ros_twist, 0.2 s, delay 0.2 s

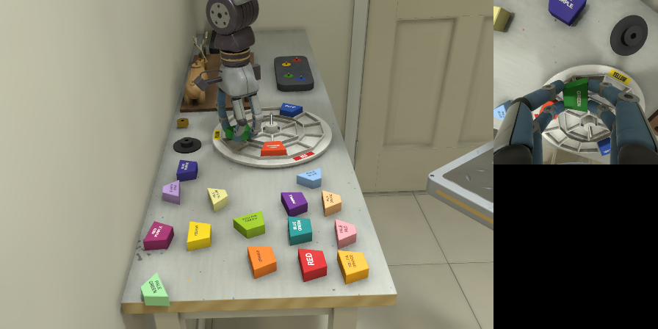R 788 206 65, 0 0 -100, 100 -10 0, 32, tips 19 -24 146, 18 24 146, -18 24 146, -18 -24 146. Base. Camera 14 685 550, 71 -45 -54, -56 -83 -5

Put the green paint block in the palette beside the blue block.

twist: {linear: {x: 0.171, y: -0.149, z: 0.000}, angular: {x: 0.01, y: 0.01, z: 0.02}}
gripper: {position: 0.018}
thumb: {thumb_x: 0.000, thumb_y: 0.000, thumb_z: 0.000}
index: {index_x: 0.000, index_y: 0.000, index_z: 0.000}
middle: {middle_x: 0.000, middle_y: 0.000, middle_z: 0.000}
ring: {ring_x: 0.000, ring_y: 0.000, ring_z: 0.000}
cmd_vel: {linear: {x: 0.000, y: 0.000}, angular: {z: 0.00}}
